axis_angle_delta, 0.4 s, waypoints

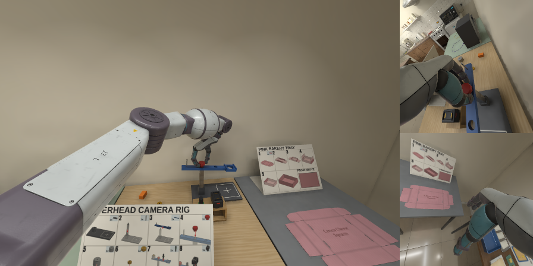R 620 -607 1245, 0 0 -100, 100 0 0, 119, tips 21 -13 152, 30 130 154, 6 130 155. L 867 324 1052, 0 1 -100, 75 -66 -1, 34, tips 21 -30 154, 30 -84 155, 5 -85 155. Base. Head 25 17. Camera 217 39 1451, 87 40 -30, 42 -91 0

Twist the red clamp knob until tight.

right position: -0.1 0.0 0.1; rotation: 0.30 -0.95 0.10 0.1
left position: 0.0 0.0 0.1; rotation: 0.01 0.03 -1.00 22.3; gripper: 1.7; thumb: 0.1 -1.1 -0.2; index: 0.0 0.8 -0.2; middle: 0.1 0.3 -0.1
base: 0.0 0.0 0.0
